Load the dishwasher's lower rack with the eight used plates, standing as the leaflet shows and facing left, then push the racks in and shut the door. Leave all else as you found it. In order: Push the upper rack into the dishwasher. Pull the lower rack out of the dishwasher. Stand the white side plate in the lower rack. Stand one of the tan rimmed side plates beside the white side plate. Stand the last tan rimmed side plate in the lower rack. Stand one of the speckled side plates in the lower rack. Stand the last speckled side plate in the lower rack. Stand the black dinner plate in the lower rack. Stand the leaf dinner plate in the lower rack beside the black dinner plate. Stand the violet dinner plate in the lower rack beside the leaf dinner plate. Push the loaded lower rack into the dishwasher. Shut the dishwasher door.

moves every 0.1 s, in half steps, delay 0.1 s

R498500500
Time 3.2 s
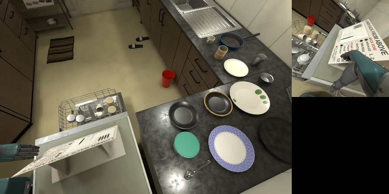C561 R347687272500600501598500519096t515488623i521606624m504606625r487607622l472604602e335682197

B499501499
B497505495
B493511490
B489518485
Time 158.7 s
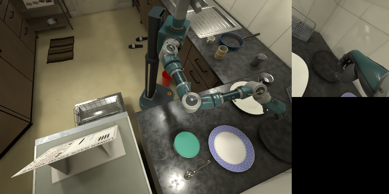C561 R679679321538590477577456455025t515527625i521566626m504567625r488567621l473570609e561663331

R495532495494500491500
R498512498
hold
hold
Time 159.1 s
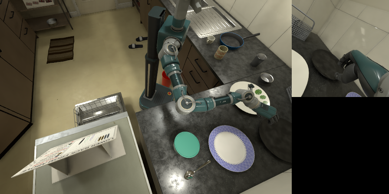C561 R678687319545585473573448456025t515527625i521566626m504567625r488567621l473570609e557668331

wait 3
R499498504
hold
hold
R498498502
hold
R502520502499500496500
R510556498494500489500e497530507
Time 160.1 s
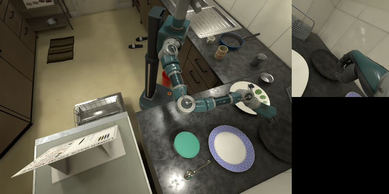C561 R678687319545585473573448456025t515527625i521566626m504567625r488567621l473570609e557668331

R513588495491500485500e498550513
R515598495491500483500e501564518
R519586492493500485500e510562522
R524562489494500491500
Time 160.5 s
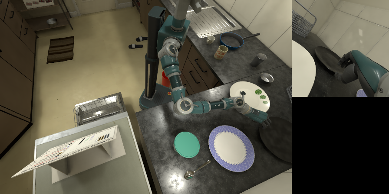C561 R682705317553579469567438459025t515527625i521566626m504567625r488567621l473570609e556677333

R528538487
R528522487
R527510483500500498500
R527506483
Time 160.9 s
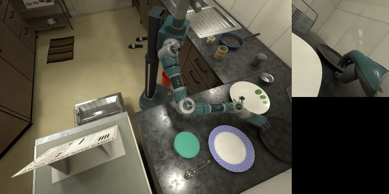C561 R688712314556577468566436461022t515529624i521566626m504567625r488567621l473570609e561684337

R527506483t499496501
R527504483t499495501
R522504488t499501501i500494500m500495500r500496500l500495500
R513504492t500497501
